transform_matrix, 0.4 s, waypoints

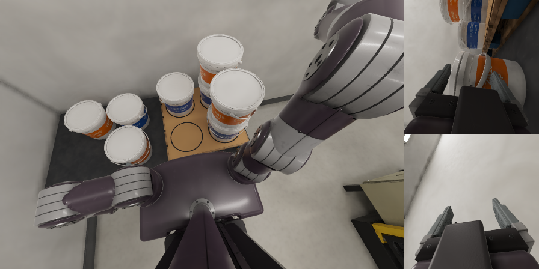R 425 -499 851, 61 -51 61, 42 -45 -79, 94. L 216 343 135, 82 -55 13, 18 4 -98, 94. Base. Camera -2 -11 899, 40 -8 -92, -19 -98 0
right matrix: -0.678 0.416 0.606 0.425 -0.733 -0.446 -0.514 -0.499 0.057 -0.792 0.608 0.851; gripper: 0.094
left matrix: -0.539 0.184 0.822 0.216 -0.832 0.037 -0.553 0.343 -0.133 -0.982 0.133 0.135; gripper: 0.094
base: 0.000 0.000 0.000

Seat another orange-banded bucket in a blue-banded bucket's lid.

right matrix: -0.678 0.415 0.606 0.425 -0.733 -0.446 -0.514 -0.499 0.057 -0.793 0.607 0.851
left matrix: -0.540 -0.134 0.831 0.238 -0.827 -0.097 -0.553 0.298 0.154 -0.986 -0.058 0.206
